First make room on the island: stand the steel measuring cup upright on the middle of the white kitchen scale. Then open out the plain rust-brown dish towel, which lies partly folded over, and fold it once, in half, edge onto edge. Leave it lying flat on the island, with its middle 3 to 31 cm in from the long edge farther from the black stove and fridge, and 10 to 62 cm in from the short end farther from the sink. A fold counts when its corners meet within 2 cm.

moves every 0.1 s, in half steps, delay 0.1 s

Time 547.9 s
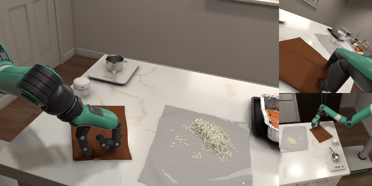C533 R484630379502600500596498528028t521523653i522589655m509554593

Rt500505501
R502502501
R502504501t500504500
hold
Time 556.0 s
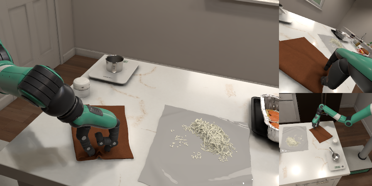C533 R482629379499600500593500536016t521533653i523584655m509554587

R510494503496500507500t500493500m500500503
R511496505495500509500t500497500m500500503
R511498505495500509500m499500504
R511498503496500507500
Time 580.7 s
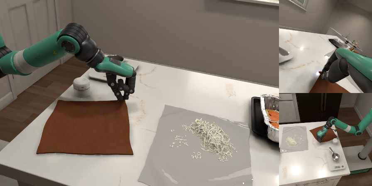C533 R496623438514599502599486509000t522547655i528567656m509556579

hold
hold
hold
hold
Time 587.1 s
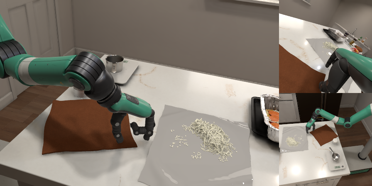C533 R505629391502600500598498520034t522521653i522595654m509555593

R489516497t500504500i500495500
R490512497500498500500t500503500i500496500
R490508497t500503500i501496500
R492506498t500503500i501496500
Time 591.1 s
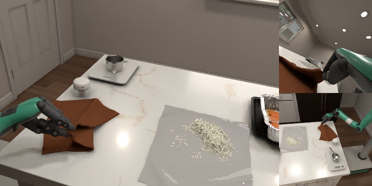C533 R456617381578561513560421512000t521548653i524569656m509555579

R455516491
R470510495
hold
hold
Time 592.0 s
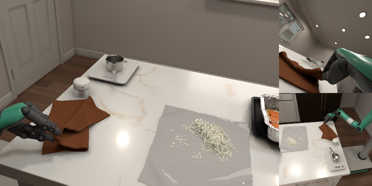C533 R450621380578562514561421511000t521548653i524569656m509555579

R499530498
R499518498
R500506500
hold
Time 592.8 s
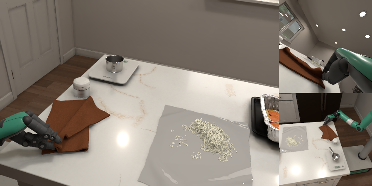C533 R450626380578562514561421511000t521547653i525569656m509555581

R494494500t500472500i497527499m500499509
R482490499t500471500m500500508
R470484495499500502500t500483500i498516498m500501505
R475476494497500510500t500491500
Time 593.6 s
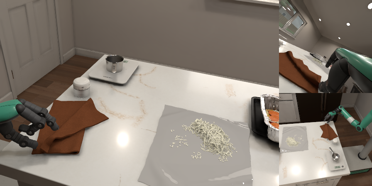C533 R445617379564576511575435514039t521517653i521598655m509554593

R526466512494502536500t500501500
R527474521497510530500
R531484530501516525500
R535492542503524520500
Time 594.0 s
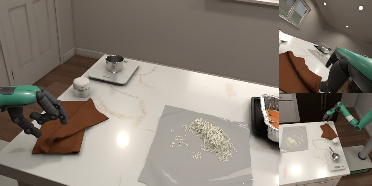C533 R451612383544590506589456510038t521517653i521598655m509554593

R541500552504530516500
R543504559504532516500
R545504559504532516500
R545504559504532516500
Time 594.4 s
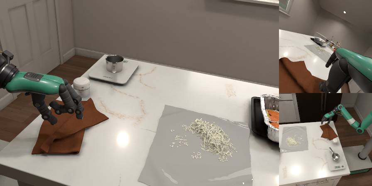C533 R460613395532595500594468486038t521517653i521598655m509554593

R545504559504530516500
R545506559504530516500
R544504557504532514500
R544504557504532514500
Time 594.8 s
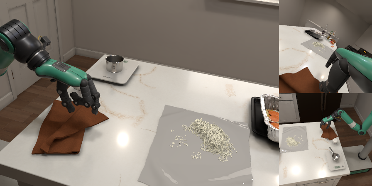C533 R469614407519598497591481463038t521517653i521598655m509554593

R544504557504530516500
R545504557504530516500
R544506555504530516500
R535516544504526514500
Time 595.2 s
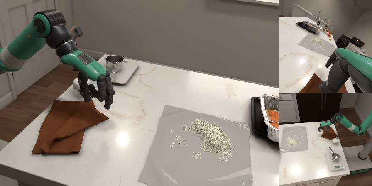C533 R479616421505600497580494440038t521518653i521598655m509554593

R526526533503518509500
R514542517501510504500
R505554506
R499538502
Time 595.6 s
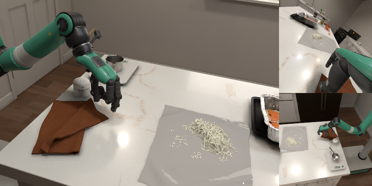C533 R481624424501600498575497434038t521518653i521598655m509554593

hold
R500500500
hold
R499500498502500501500
R495504482504506501500
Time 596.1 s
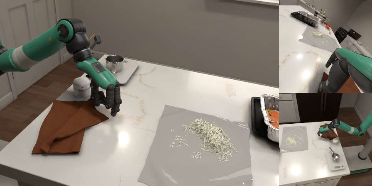C533 R481626424502600498576497435038t521518653i521598655m509554593

R495506467503514503500
R497504476503510503500
R498500491
hold
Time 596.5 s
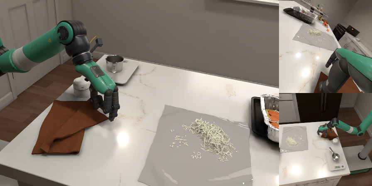C533 R480627420500600501571500430038t521518653i521598655m509554593

hold
R497508503t500503500i500497500
R494516507t500505500i500495500
R494516507i501495500
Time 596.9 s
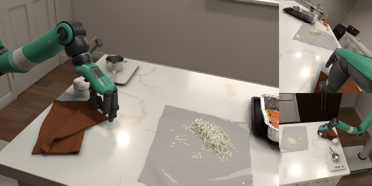C533 R480629420500600500571500430035t522520653i521596655m509554593

R494512507t500504500i501495500
R494510507t500504500i501495500
R494506505i500495500
R494502505t500503500i500495500
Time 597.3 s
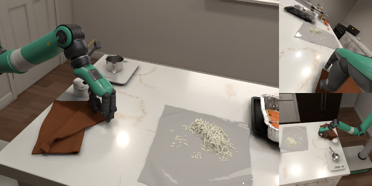C533 R478631422500600500571500430025t521526653i522589655m509554593

R494502507t500504500i500495500
R494502507t500503500i501495500
R494502505498500499500t500503500i501495500
R494502505497502497500t500503500i500495500
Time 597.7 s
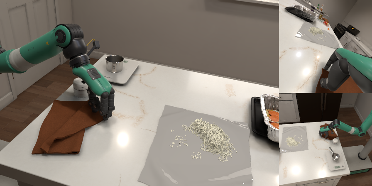C533 R477631423500600500571500430018t521530653i523583655m509554593

R492502506495502494500t500503500i500495500
R491500508495500494500t500503500i500495500
R493500508493498494500t500502501i501495500
R493502508490500491500t500502501i501495500
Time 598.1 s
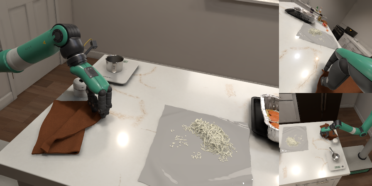C533 R476630424504600496571494430010t521535653i523577655m509554593

R491502508489500488500t500503500i501495500
R491502508489500488500t500504500i500495500
R491504508487500488500t500503500i500495500
R494504505t500503501i501495500
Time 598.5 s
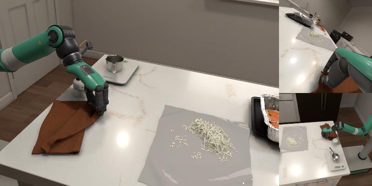C533 R475630425513598488570482431002t521541653i524571655m509554593

R498504501497500497500t500503501i501494500
Rt500503501i501494500
Rt500505500i501493499
Rt500507500i501493498
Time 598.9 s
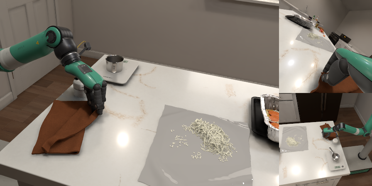C533 R474630426514598486570480431000t521544654i525567656m509554593

Rt500504499
Rt501509497i502488496m500500498
Rt502514495i503482494m500499496
R500502500500498500500t502516494i503481493
R498490501499484498500t501516495m500500496
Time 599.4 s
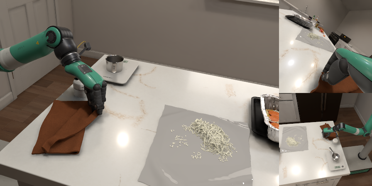C533 R474630426514598486570480431000t522545654i526567656m509554590

R496476501499470498500m500500496
R492466500499464498500m500500496
R491466502497464495500m500500496
R487466502497464495500m500500496
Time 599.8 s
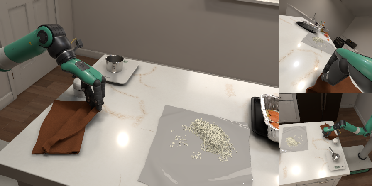C533 R473624426519598489583478448000t522545654i525566656m509554585

R484468504499464496500m500500496
R482470505498464491500m500500497
R479472506498466487500m500501497
R475474507499468483500
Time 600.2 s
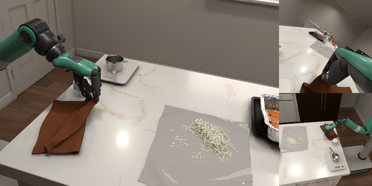C533 R470617427527596493592472473000t522545654i525566656m509554580

R473476507499468483500m500502499
R469478507498466485500
R468484509499468483500
R464490510501474477500
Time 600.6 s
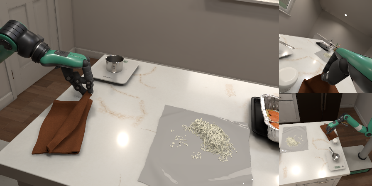C533 R464612429540592499592460497000t523545654i525567656m509556579

R457494512504480474500
R452500515505486470500
R451508517503488468500
R451518517504490466500
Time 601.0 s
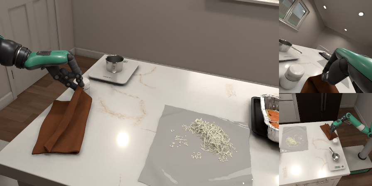C533 R454610433561579508578438510000t523545654i525567656m509556579

R454526515505492468500
R458534515504496478500
R462542514504498487500
R464548514503498489500
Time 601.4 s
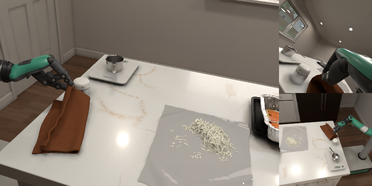C533 R446615436574566511566425510000t523546654i525567656m509556579

R469548514503498490500
R481530509
R494512505502500501500
hold
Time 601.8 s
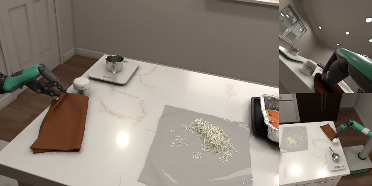C533 R440622438578561513561421510000t523546654i525567656m509556579

hold
R498498499
R498496499t500510496i502487495m500499501
R498496501t499496499i499504499m500499506
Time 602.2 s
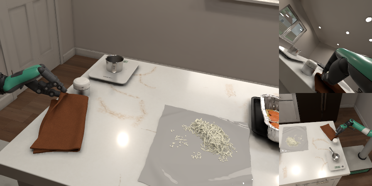C533 R440622438578562513561421509000t523546653i525567656m509556579

R494494500t499482500i497520499m500498512
R482490499t499479501i497526500m500499511
R471484498t499483500i497520499m500500507
R475476499498500508500t500493500i499507500
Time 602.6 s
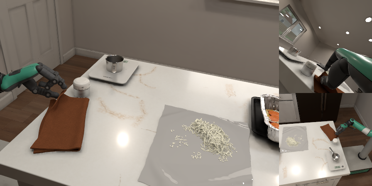C533 R437620438578562513561421509023t522528654i522589655m509554591

R485470500496498520500
R501466502496498528500i500499500
R515464500496500534500t500501500
R520466497495500536500
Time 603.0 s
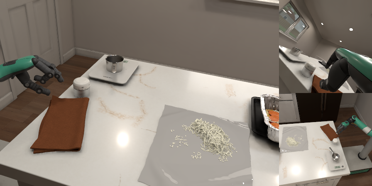C533 R435614438567574511573433512029t521524653i522592655m509554592

R521470494494500534500
R524478488494500534500
R527490479494502534500
R531504465494502534500
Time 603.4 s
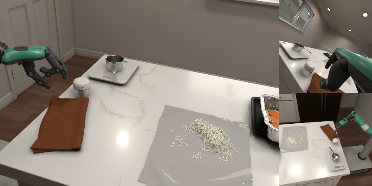C533 R439610436544590508588455514028t522525653i522592655m509554592

R534516456496502534500
R536524450496504534500
R536524450494504534500
R532526455494504534500
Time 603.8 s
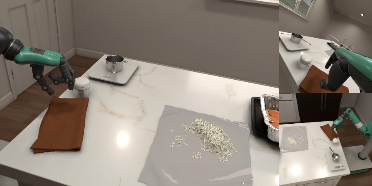C533 R446614426519598504597481512028t522525653i522592655m509554592

R526530462495504530500
R515542477497502516500
R507550490499500504500
R501534498
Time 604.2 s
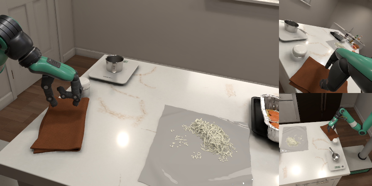C533 R450623419501600501599499511028t522525653i522592655m509554592

R500512500
hold
hold
R500502500
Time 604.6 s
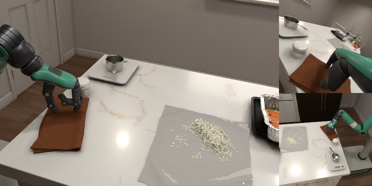C533 R450626419502600501599498511028t522525653i522592655m509554592

R500506500
R500508500
R500510500
R500510500
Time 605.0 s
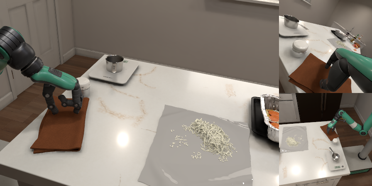C533 R450628419502600501599498511028t522525653i522592655m509554592

R500510500
R500510500
R499510502
R499510502
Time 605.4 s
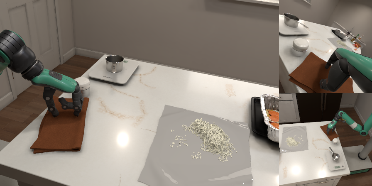C533 R450630419502600501599498511028t521525653i522592655m509554592

R500510500
R500512500
R500498500i500499500
R500498500
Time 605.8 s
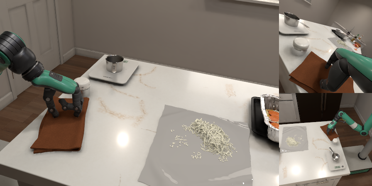C533 R450630419502600501599498511027t521525653i522592655m509554592

hold
Rt500499500
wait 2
R504506499
R513510498500502500500
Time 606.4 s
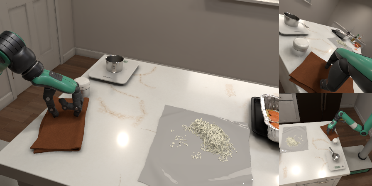C533 R450630419502600501599498511028t521524653i522591655m509554592

R538508491500508500500
R563508483500514500500
R575508481500516500500t501503500i500502500
R577508481499518498500
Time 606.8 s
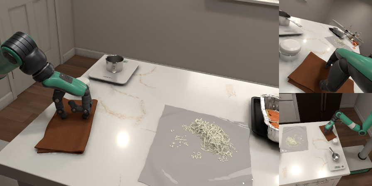C533 R462630416501600501600499502029t521522653i522589654m509554592

R577508486499518498500
R578506490499516498500t500504500i499503501
R580506499499516498500
R579508507499516498500t500504500i499503501
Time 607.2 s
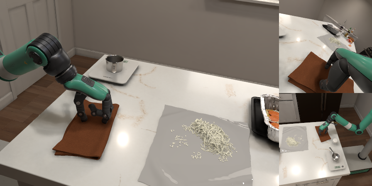C533 R479630414501600500599499490028t521524653i522590655m509554593

R577508515499516498500
R575508522499516498500i500503500
R571508534499514498500
R567508541501514498500
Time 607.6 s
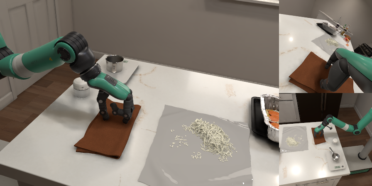C533 R495630418501600500598499478027t520526653i522592655m509554593

R560508549501512498500
R556508556499510498500t502501500
R548508564499506498500i500501500
R538508570t503500500
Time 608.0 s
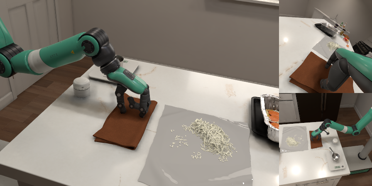C533 R507630430501600499596498471027t520527653i522593655m509554593

R530508574
R525508576t503499500i500500499
R523508578t503498500i500499500
R523508578i500499500
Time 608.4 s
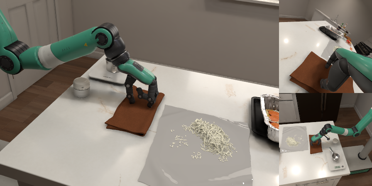C533 R513630446502600499596498471027t521526653i522593654m509554593

R523508578t502502500i500498500
R523506578t501507499i501494499m500500497
R523508576t501511499i501490499m500499496
R523508576i501492499m500500496
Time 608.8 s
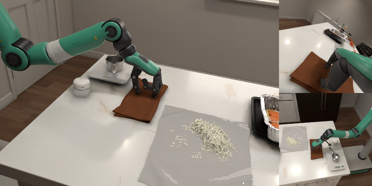C533 R518630462502600499596498471018t520532652i522587654m509554590

R523506578t501503500i500497500m500500496
R523506578t501500501m500500496
R523504578t501498501i500501501m500500496
R521500571i500501501m500501497
